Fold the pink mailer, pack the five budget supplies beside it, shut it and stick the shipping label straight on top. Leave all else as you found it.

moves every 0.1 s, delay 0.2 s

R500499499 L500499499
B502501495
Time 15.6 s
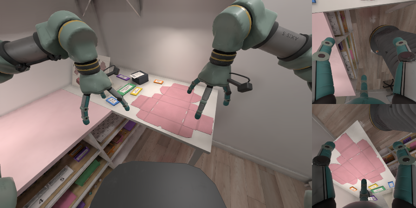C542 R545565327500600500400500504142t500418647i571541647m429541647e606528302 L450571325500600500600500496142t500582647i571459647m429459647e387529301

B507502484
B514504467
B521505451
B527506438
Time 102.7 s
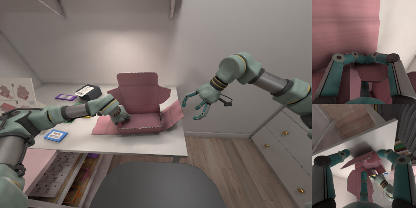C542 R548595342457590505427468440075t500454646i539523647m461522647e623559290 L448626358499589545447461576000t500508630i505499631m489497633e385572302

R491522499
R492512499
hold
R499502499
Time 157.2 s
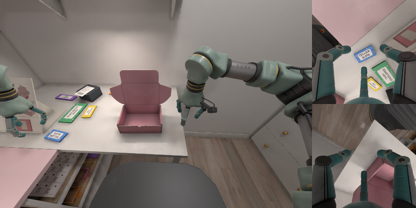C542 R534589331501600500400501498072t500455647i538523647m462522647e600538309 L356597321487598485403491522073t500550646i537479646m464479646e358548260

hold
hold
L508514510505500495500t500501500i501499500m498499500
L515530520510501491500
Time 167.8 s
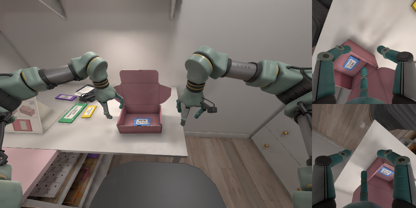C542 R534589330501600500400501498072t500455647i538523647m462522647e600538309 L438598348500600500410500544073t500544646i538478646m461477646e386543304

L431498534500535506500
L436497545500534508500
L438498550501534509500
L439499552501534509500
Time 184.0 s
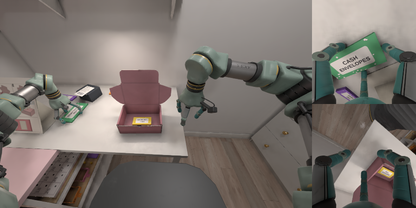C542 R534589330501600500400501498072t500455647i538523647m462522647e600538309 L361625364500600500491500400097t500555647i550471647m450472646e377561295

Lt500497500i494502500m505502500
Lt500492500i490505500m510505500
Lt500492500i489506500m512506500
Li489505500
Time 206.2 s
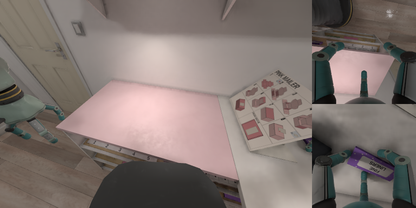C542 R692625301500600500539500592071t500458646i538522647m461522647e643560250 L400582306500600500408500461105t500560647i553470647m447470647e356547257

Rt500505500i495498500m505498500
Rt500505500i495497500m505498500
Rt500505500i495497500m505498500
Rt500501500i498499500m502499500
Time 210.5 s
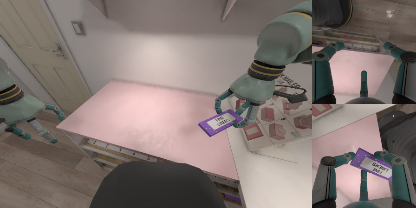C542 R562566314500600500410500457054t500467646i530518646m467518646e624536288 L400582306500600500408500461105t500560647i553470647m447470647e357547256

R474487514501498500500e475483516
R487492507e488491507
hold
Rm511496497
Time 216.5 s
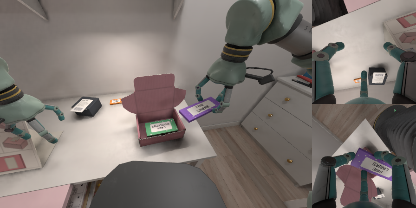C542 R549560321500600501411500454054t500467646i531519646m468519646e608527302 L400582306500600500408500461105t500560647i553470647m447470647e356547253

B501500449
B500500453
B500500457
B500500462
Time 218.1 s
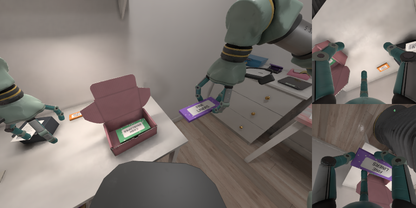C542 R549560321500600500411500454054t500467646i531519646m468519646e610527299 L400582306500600500408500461105t500560647i553470647m447470647e357547256

R437531513500497500500 L465513538500493500500i496502500m504502500
R437532512500497501500 L467513537500493500500t500497500i496502500m504502500
R438532511500497501500 L469512536500493501500t500502500i491505499m509505499
R438531511501497501500 L472511537499493501500t500499500i497502500m503501500
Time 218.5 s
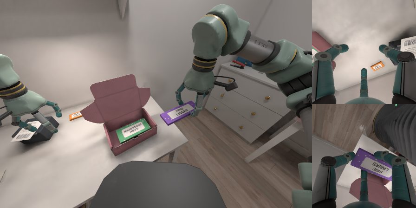C542 R530570326501600500413501451054t500467646i531519646m468519646e597532309 L390586317501600499411500455083t500549647i544475647m456475647e357548258

R437530511501497501500 L473511539497493501500t500490498i490506498m510506498
R437531512 L475512542495494500500t500498499i502499500m498498500
R438532512500498501500 L477513544492495500500
R439531512e438523511 L480512543491496500500i505497501m495497501
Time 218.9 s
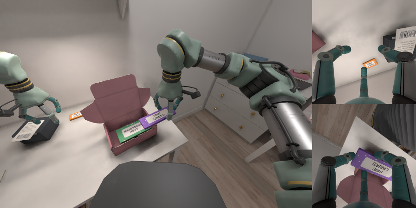C542 R509580330500600500414501448054t500467646i531519646m468519646e578539319 L380590330501600497415499448069t500544646i536479646m464479646e359547265

R440528512e438522507 L483511540491496500500
R443525512 L486509534492497501500
R449521512501499500500 L489507529493497501500
R461516510 L492504522495498501500
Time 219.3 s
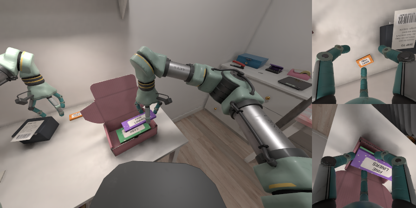C542 R486592334500600500415500447054t500467646i531519646m468519646e553548322 L372596345502599485418493444077t500547646i540477647m460476647e369545284

R473510507 L495501515497499500500
R486505503 L498500507
hold
L501498499500500501500
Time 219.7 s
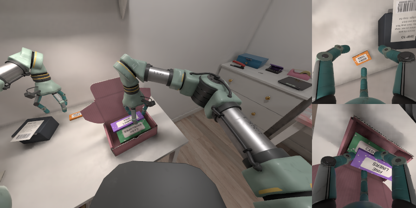C542 R475597338501600500415501447054t500467646i531519646m468519646e542549321 L370597352503598479419490443077t500547646i540477647m460476647e376544293

hold
R501498499500500501500
hold
hold
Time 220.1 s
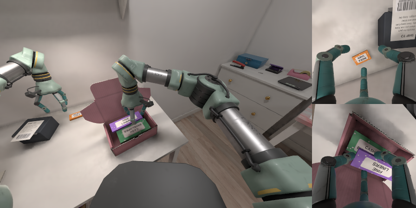C542 R474597338501600500415501447054t500467646i531519646m468519646e541550322 L369597352502598479419490443077t500547646i540477647m460476647e376544294

R501499499
R502508500
R503523502
R504538502
R504544501
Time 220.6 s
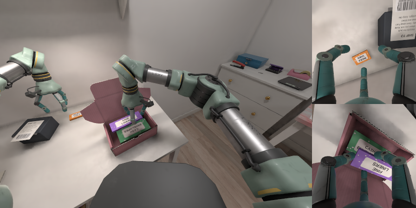C542 R474598338500600500415500447054t500467646i531519646m468519646e542550322 L369597352502598479419489443077t500547646i540477647m460476647e376544294

R502540499
R501531499
R500519498
hold
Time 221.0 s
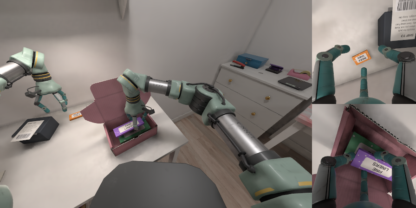C542 R475612339500600500415500447054t500467646i531519646m468519646e543561321 L369597352502598479419489443077t500547646i540477647m460476647e376544294

R501502499
hold
hold
hold
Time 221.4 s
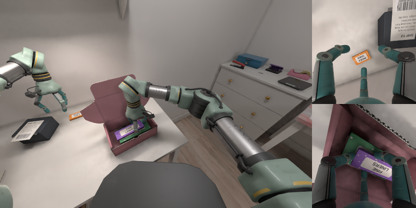C542 R475616339500600500415500447054t500467646i531519646m468519646e543563321 L369597352502598479419489443077t500547646i540477647m460476647e376544294

hold
R502498499
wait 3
R501498499t500503499i491498498m508497498
R500497499t500501500i497499500m503499500
Rt500499500i501500500m499500500
Rt500498500i502501500m498501500
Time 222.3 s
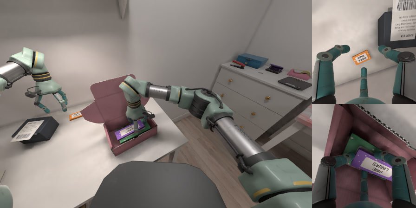C542 R475616339500600500415500447055t500467646i531519646m468519646e543563321 L369597352502598479419489443077t500547646i540477647m460476647e376544294

Rt500496500i503502500m498502500
Rt500495500i503502500m497502500
Rt500493500i504502500m496502500
Rm498500500
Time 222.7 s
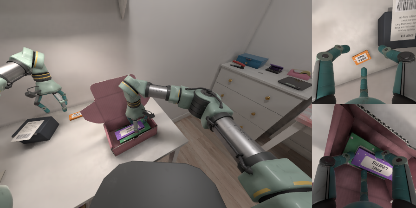C542 R475616339500600500415500447061t500464646i533520647m465521647e543563321 L369597352502598479419489443077t500547646i540477647m460476647e376544294

hold
R502489499 L501505505503501500500
R502469501t500499501 L502520519510502500500
R507450501500501500500 L502535529515503501500
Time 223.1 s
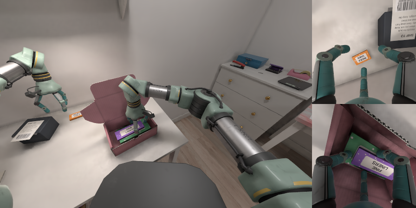C542 R475615339500600500415500447068t500458646i537521647m463521647e543563321 L369597352502598480419490443077t500547646i540477647m460476647e376544294

R516441499500503500500 L501546531517504501500
R531447496500506500500 L500548524514503501500
R550461494500509500500e546482501 L501547514
R564475493500511500500e559493500 L502541505505501500500e501524500
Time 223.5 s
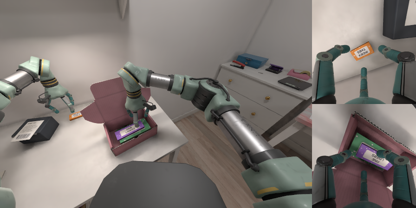C542 R478601339500600500414500448069t500458647i537521647m463521647e545554322 L369609362501600494417497445077t500547646i540477647m460476647e376551294

R573483492499513500500e567500496 L502534500
R575486491499513500500 L501522499
R575488490499513500500 L500512498
R572490490500512500500
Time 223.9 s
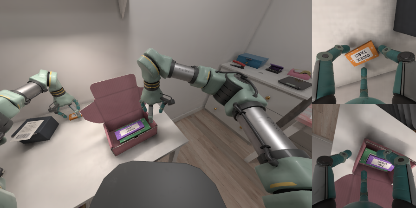C542 R498592337499600501409500460069t500458647i537521647m463521647e562549322 L369623364500600499416500446077t500547646i540477647m460476647e376559294

R566490491500512499500
R555490493500510499500
R540492496499507499500
R525494497499504500500
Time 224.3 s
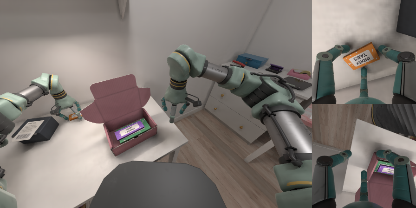C542 R521589335499600501404500473069t500458647i537521647m463521647e585548317 L369625364501600500416500446077t500547646i540477647m460476647e376561294

hold
R505498498500501500500
hold
R501499499
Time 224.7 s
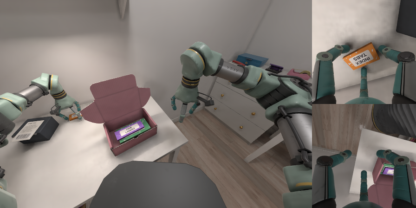C542 R529587334500600500402500478069t500458647i537521647m463521647e594547313 L369625364501600500416500446077t500547646i540477647m460476647e376561294

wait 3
L501499499t500495501i496503500m504503500
L502500499
Lt500495500i496503500m504503500
L502500499t500495500i495502500m504502500
Lt500495500i495502500m505502500
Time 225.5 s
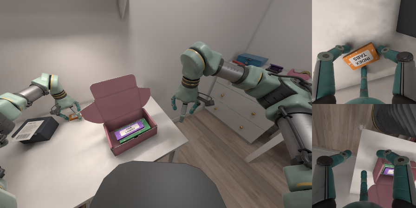C542 R529587334500600500402500478069t500458647i537521647m463521647e594547313 L369625364501600500416500446072t500544647i538478647m462478647e376561294

Lt500495500i495502500
Lt500495500i495502500m504502500
Lt500495500i495503500m504502500
Lt500495500i495503500m504502500
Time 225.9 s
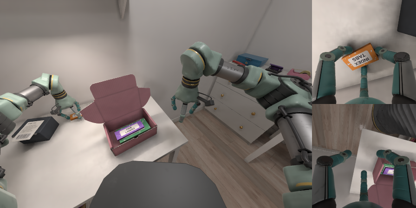C542 R529587334500600500402500478069t500458647i537521647m463521647e594547313 L369625365501600500416501446062t500538647i534480647m465480647e376561294

Lt500495500i495503500m504502500
Lt500497499i497502499m503502499
Lt500494498i493504498m507504498
Lt500492497i489506496m511506497
hold
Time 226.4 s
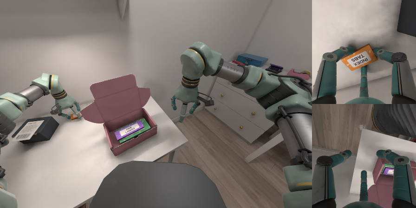C542 R529587334500600500402500478069t500458647i537521647m463521647e594547313 L369625365501600500416501446055t500534647i531482647m467481647e376561294

Lt500495498
Lt500495499
L501492497
L501480496m510504498
L505462492
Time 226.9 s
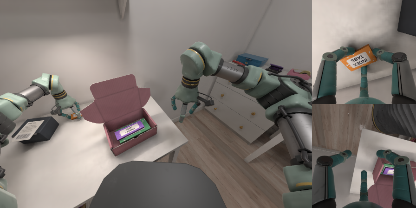C542 R529587334500600500402500478069t500458647i537521647m463521647e594547313 L369626365501600500416501446052t500532646i530483646m468482646e376561294

L510447485
L517438477
L520435470500501500500
L526441461i490503497
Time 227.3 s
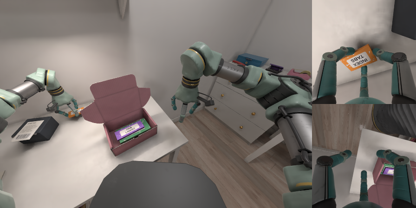C542 R530587334500600500402500478069t500458647i537521647m463521647e594547313 L370616363501600500416500446052t500532646i530483646m469482646e374556291

L532453452
L538468443
L542479436
L544486433
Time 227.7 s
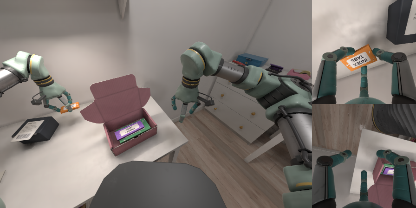C542 R530587334500600500402500478069t500458647i537521647m463521647e594547313 L378597351500600501415501447052t500532646i530483646m469482646e367548282

L545488433
L545489434m511503497
L545489434
L550491441
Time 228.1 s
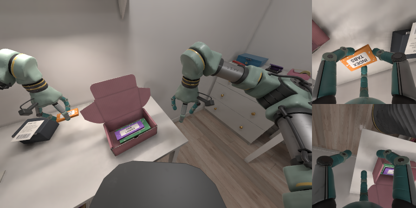C542 R529587334500600500402500478069t500458647i537521647m463521647e594547313 L392591331500600501415500447052t500532646i530483646m468482646e361548269

L559494453
L567499475
L573505498e528494561
L574509516i489503498e538497573
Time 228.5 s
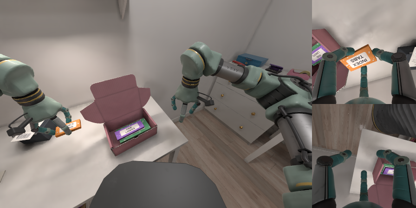C542 R529587334500600500402500478069t500458647i537521647m463521647e594547314 L408588311500600501415500447052t500531646i530483646m469482646e359549264

L573512525
L571512530
L569513534t500496499i488503497m511504497
L566512536
